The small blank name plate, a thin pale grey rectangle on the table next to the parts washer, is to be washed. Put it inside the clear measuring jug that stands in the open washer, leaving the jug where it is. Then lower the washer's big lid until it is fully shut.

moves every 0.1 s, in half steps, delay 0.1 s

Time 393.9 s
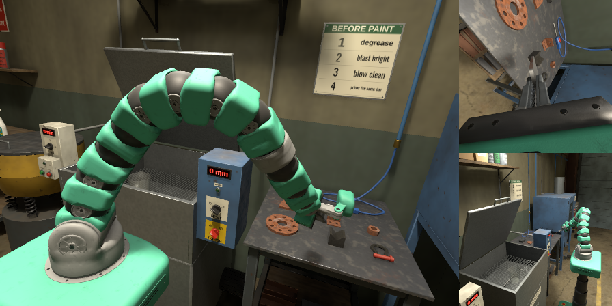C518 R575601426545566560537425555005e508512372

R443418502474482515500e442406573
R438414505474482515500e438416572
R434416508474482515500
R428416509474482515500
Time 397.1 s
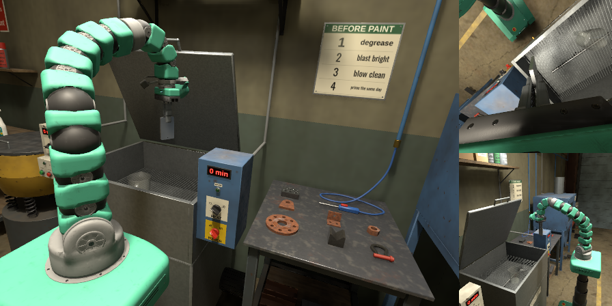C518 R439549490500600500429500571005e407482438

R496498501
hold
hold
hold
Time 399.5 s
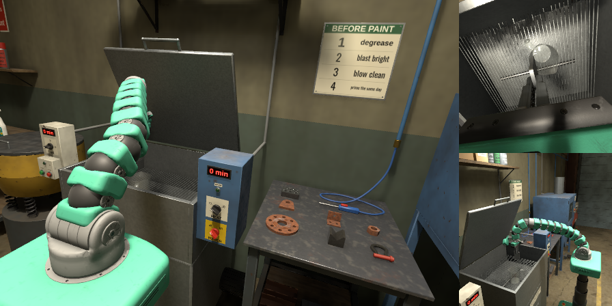C518 R389599547500600499407500537005e406524490

R483552521
R492528510
hold
hold
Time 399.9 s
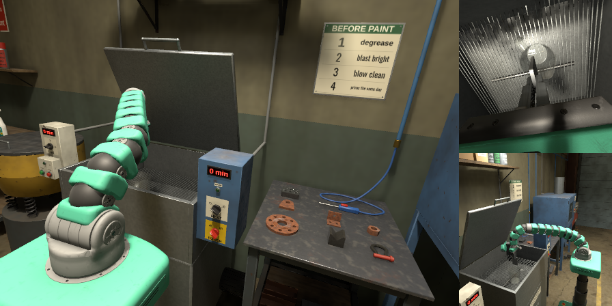C518 R385610551500600500406500534005e404535495

hold
R500514502
R501532504502500502500
R501554504503500506500
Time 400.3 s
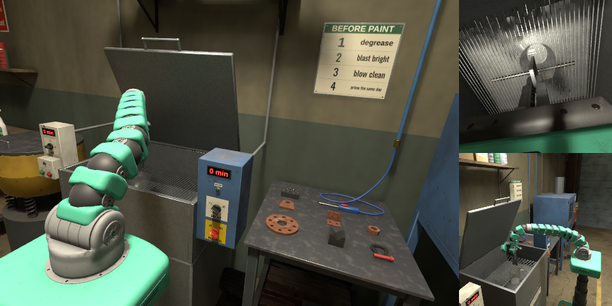C518 R386612552500600500406500534005e404536495

R503564504503500506500
R503572504503500506500
R502576500503498506500
R504574497503500506500
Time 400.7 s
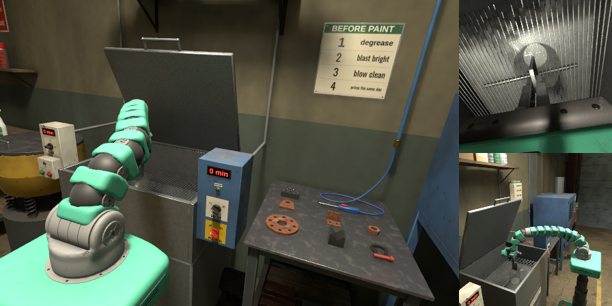C518 R386628553496600501406496534005e406543497

R502572498503500504500
R503574495
R503574495502500502500
R504558497503500504500
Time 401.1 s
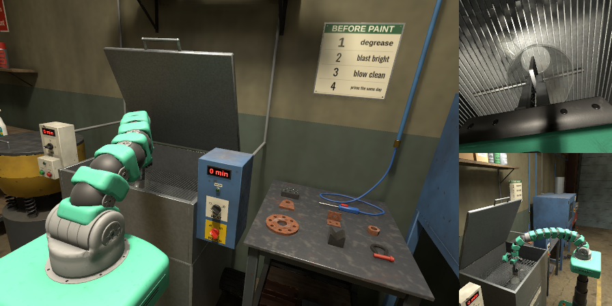C518 R387645553494600502406493534005e407552498

R502536498
R500516500e508520501
hold
hold
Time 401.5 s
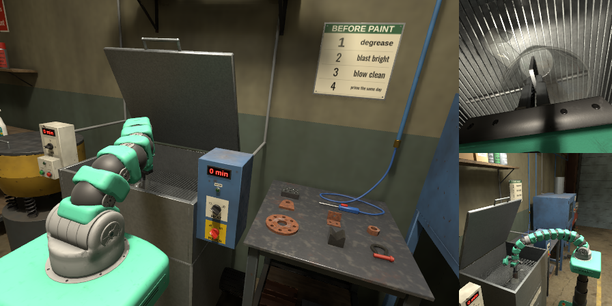C518 R388653553492600503406492534005e409559499

hold
R500510498
R500522500
R500526500
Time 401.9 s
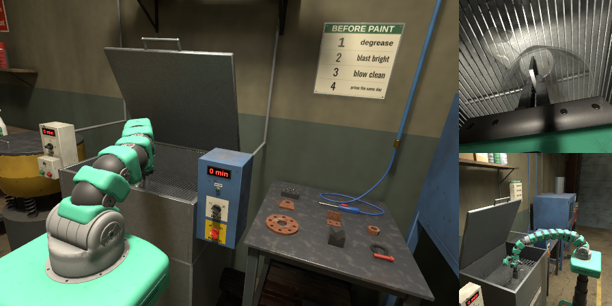C518 R388655553492600503406492533005e409560499

R500520498
R500514498
R502508498
hold
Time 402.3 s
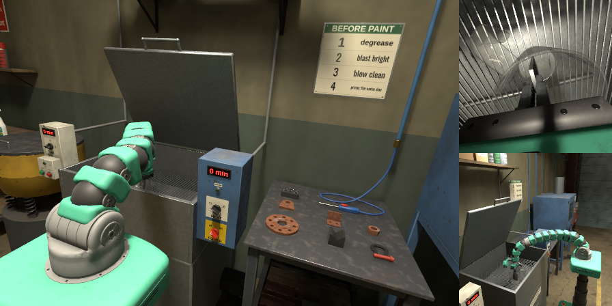C518 R388659553492600503406491533005e409564500

hold
R500502498
R497498496500500498519
hold
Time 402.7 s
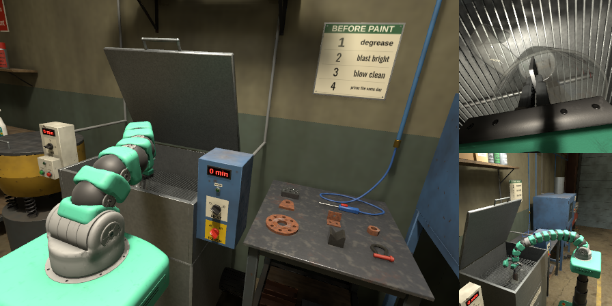C518 R388659553492600503406491534005e409564500

R497498496500500500500
hold
R500492498
R500484498
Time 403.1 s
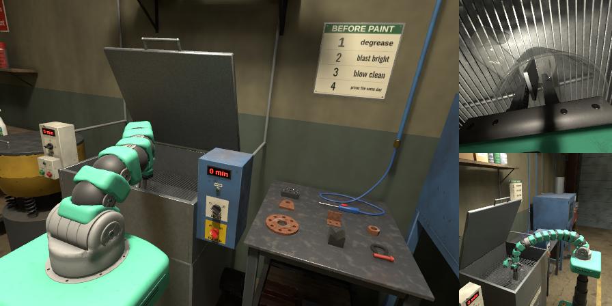C518 R387659552492600503406491534024e409564500

R500474500
R500464500
R500454498
R498436498
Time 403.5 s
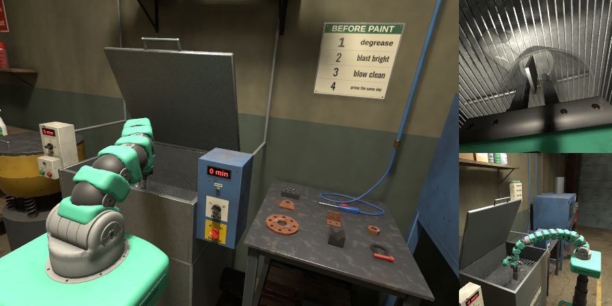C518 R387653552492600503406491534024e408560499

R496424501
R496416503
R496418501
R497428496
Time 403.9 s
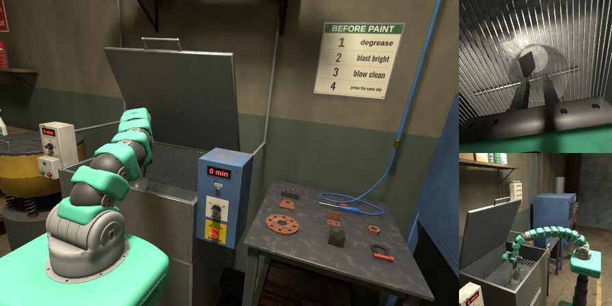C518 R387637553492600504406491534024e408549497

R497440494
R497464496
R499486496
R500498498
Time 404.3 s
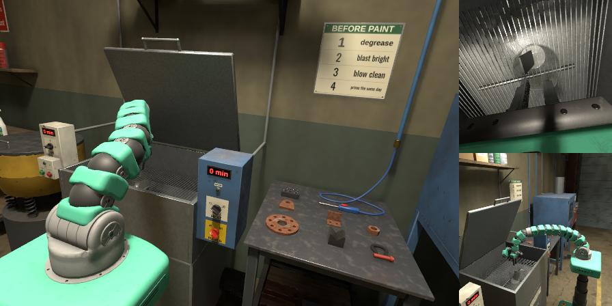C518 R386627552492600504406491533024e407541495

hold
R500494498500500500505
R501474494500498498500
R502450489497494496500
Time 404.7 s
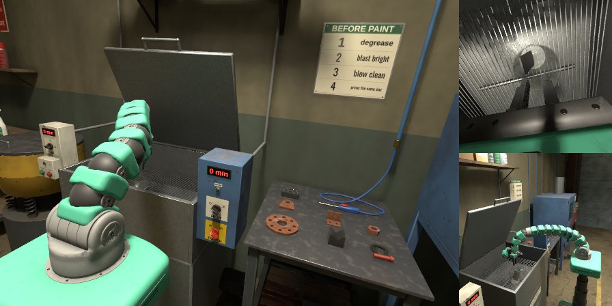C518 R386627552492600503406492533024e407541495

R502424486497488494500
R503406485499486492505
R505398481498482488500e495454483
R505400481500478488500
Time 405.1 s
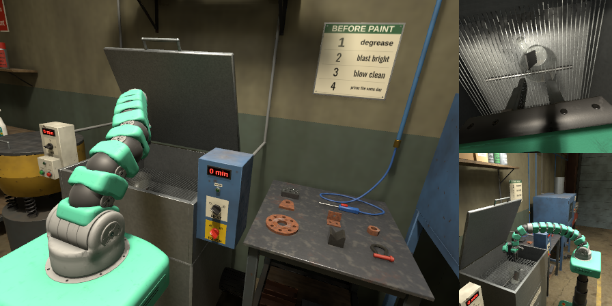C518 R387610549497600502403497525034e406532492

R505420483502474487500
R503434483504472487504
R506442487506470487500
R506444487508468486500
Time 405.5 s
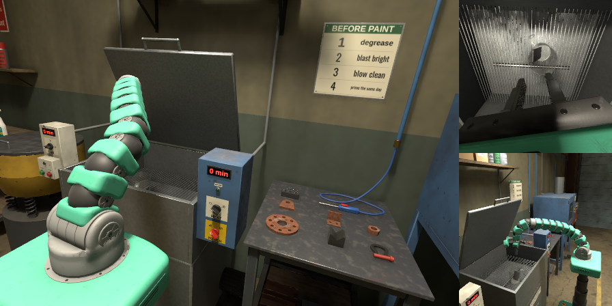C518 R388594545506600505400506505038e404523486

R504448487508468486500
R504452487506470487504e488478468
R504458489506472487500
R504460489508470486500
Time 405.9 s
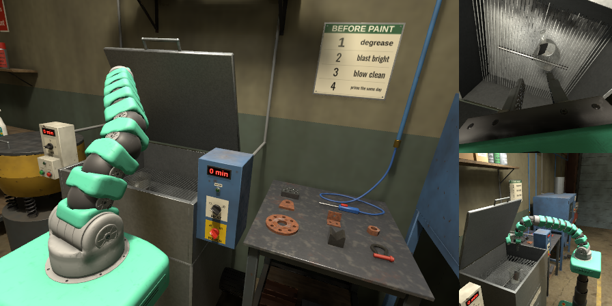C518 R389584543514598514403516482042e400516478

R504460487508470486500
R503462485506470487505
R502468489506470487500
R502466489508470486500e459468452
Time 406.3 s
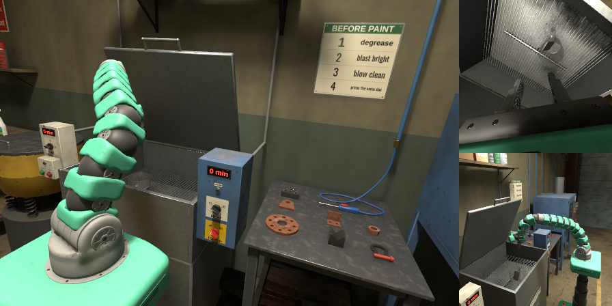C518 R390576541519595523412527461047e397510469

R502466489508470486500
R502462489510470486504
R505462491510470486500
R503464491508470486500
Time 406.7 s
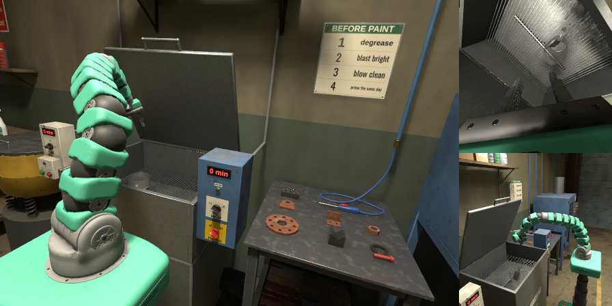C518 R391569539522592534426538445051e388504459

R502464489508470486500
R505462493508470486505
R503460491507470484500
R505458495509472484500
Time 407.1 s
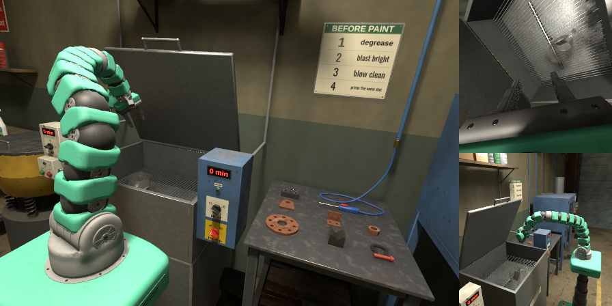C518 R392562537521587544445548432056e382500449

R503454493508472486500
R505452495508470486504
R506448497508470486500
R507446495509472484504
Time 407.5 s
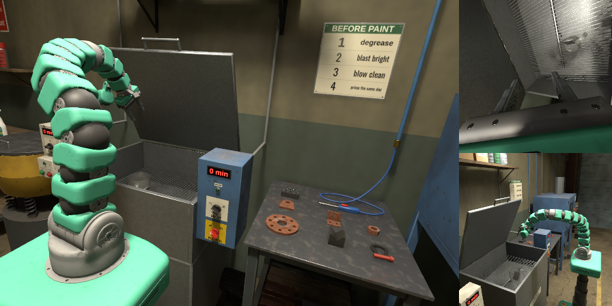C518 R393552537518582554466557425060e379495441

R508436499518480487500
R509430503524490488504
R513426504529498489500
R514418508533500490505
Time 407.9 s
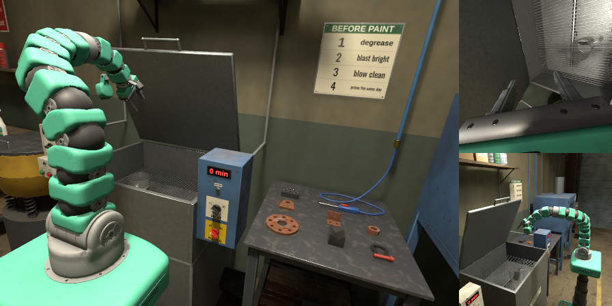C518 R395539537517572568482570431068e378490433

R517414507535502490500
R520412509535502490504
R518406511535502490500
R522400510535502490504
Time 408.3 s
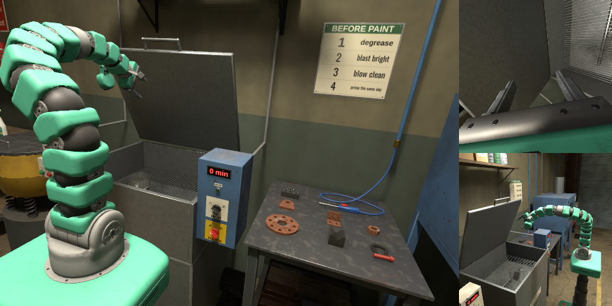C518 R400518539522549585488587453077e375487424

R524398510535500490500
R524396512535500492505
R524396512535502492500
R525396514533502490500
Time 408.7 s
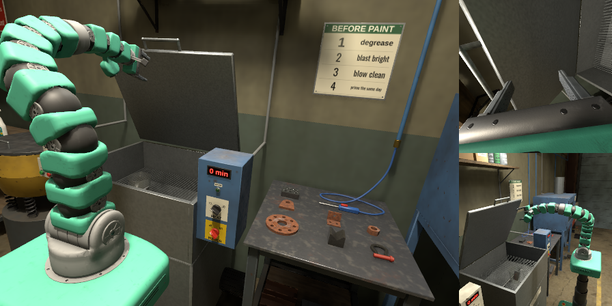C518 R405496542524525594494597476086e377485421

R520412511529500493500
R514438508521500494500
R505466505
R502488502504500499505
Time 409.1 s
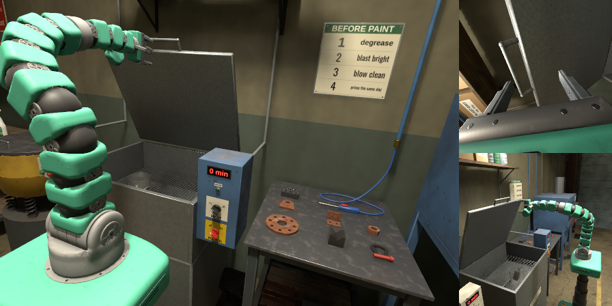C518 R408482543525510596498600490086e379483421

hold
hold
R498498500500500500497
R500498500
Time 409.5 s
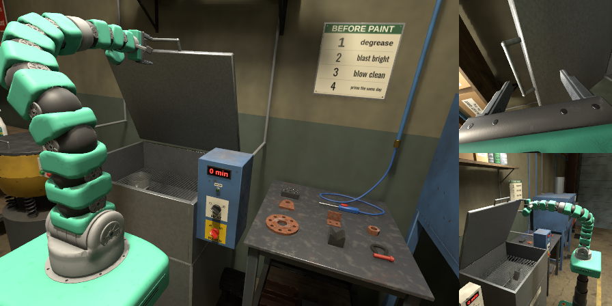C518 R408481544525509596498600491091e379483422

hold
hold
R495484509502502502494
R491470520504504499500
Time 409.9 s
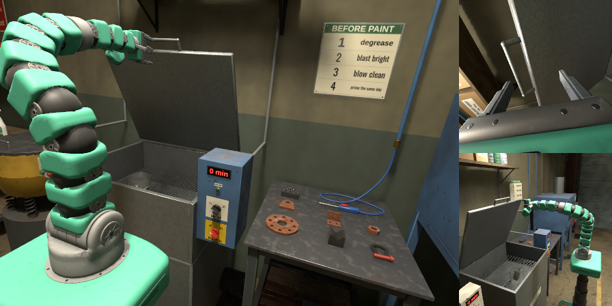C518 R408481544525509596498600491082e379483422

R488458535506504497491
R492452544506504499500
R493456550506504499491e528506556
R495462552508504497500
